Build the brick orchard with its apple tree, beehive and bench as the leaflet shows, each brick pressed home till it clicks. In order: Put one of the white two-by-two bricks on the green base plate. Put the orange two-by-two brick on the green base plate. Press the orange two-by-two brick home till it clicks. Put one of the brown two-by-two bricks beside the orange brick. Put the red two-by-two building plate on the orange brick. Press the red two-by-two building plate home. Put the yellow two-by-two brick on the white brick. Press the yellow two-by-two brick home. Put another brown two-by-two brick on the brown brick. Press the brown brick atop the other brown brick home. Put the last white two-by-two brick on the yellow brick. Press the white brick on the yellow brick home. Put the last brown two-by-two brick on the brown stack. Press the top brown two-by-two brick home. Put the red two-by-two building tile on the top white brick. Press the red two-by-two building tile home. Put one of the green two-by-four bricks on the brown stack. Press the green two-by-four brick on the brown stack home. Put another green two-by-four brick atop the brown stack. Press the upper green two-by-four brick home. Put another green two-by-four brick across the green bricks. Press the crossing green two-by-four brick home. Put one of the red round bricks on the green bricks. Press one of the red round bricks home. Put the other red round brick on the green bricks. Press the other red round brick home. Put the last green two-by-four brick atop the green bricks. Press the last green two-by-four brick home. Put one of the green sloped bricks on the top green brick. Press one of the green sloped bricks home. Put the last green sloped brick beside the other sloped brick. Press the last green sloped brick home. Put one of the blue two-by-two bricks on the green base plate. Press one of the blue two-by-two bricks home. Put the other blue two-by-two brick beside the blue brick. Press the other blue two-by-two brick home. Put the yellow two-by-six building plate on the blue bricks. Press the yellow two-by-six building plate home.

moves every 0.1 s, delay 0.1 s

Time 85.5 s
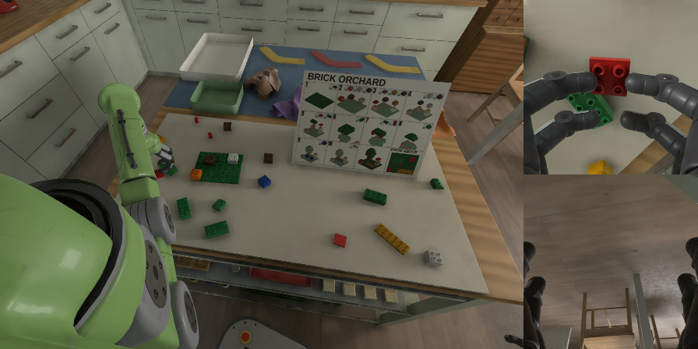C553 R650671239520598494528500596126t518426647i518574647m482574647r482426647e569638223 L418647366501600499407501464021t518518630i518482630m482483630r482517630e447603296 E524552

hold
hold
hold
hold
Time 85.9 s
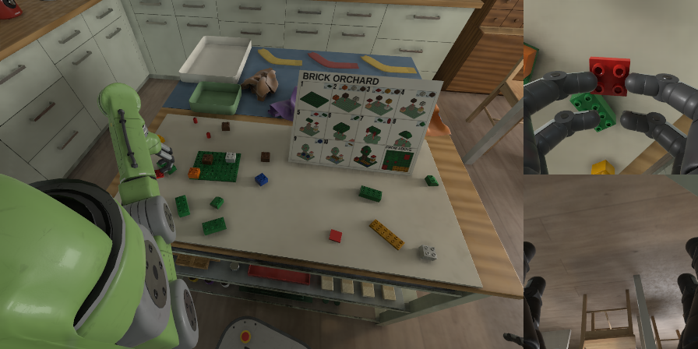C552 R649672241520598494528500596126t518426647i518574647m482574647r482426647e567638226 L417647368501600500407500464021t518518630i518482630m482483630r482517630e445604299 E524552

hold
hold
L501499499
L505499502500502500500
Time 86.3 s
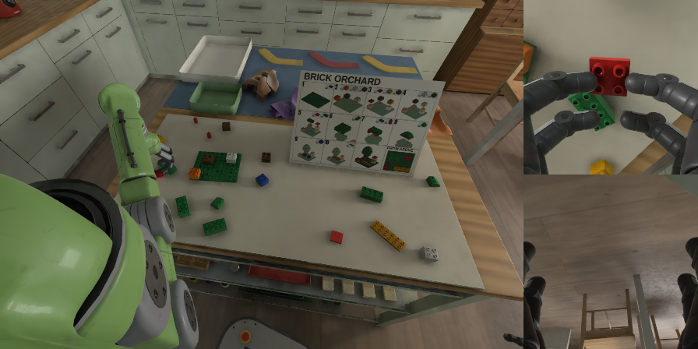C552 R649672241520598495528500596126t518426647i518574647m482574647r482426647e567638227 L417646368501600500407500464021t518518630i518482630m482483630r482517630e445604300 E524552

L512498504500505500500
L524496507500511500500
L536494511500516500500
L545495514500520499500
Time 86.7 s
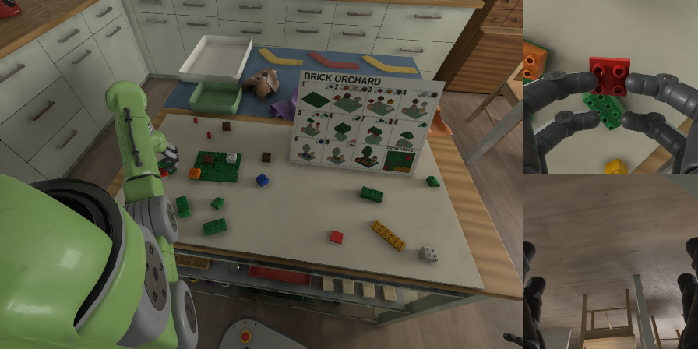C552 R649672241520598494528500596126t518426647i518574647m482574647r482426647e567638226 L425645371500600500403500475021t518518630i518482630m482483630r482517630e449603300 E524552

L547499515500521499500
L539508512500519499500e514501507
L528515508500514500500
L514515504500508500500
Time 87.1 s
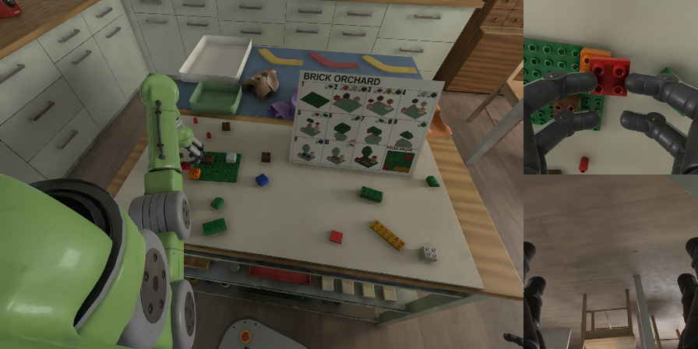C552 R649672241520598494528500596126t518426647i518574647m482574647r482426647e567638226 L442647376501600499400501503021t518518630i518482630m482483630r482517630e454604303 E524552

L504511501
L500506499501501499500
hold
hold
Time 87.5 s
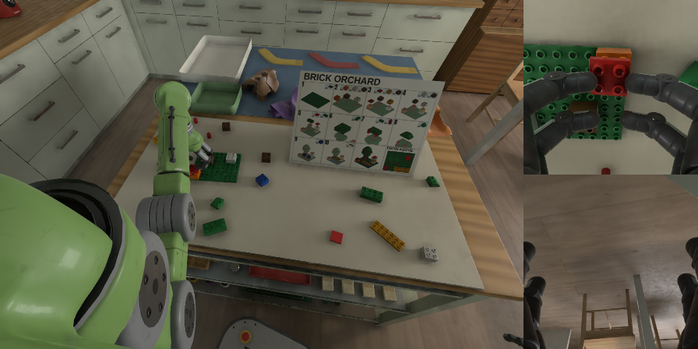C552 R649672241520598494528500596126t518426647i518574647m482574647r482426647e567638226 L445651377501600499400501508021t518518630i518482630m482483630r482517630e454606303 E524552

hold
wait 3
L499500499
hold
hold
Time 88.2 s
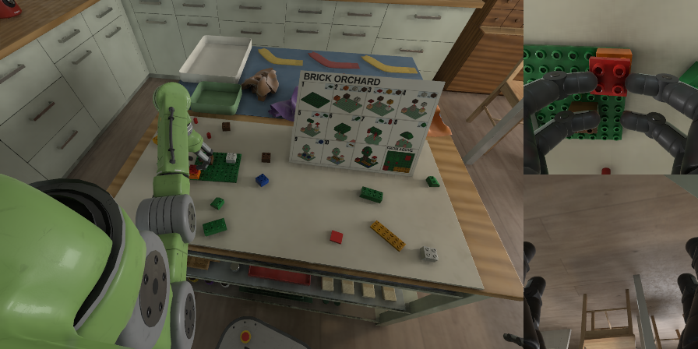C552 R649672241520598494528500596126t518426647i518574647m482574647r482426647e567638226 L445651377501600499400501508021t518518630i518482630m482483630r482517630e454606303 E524552

hold
L498500500499500498500
L497500500498499496500
L496500499498499496500
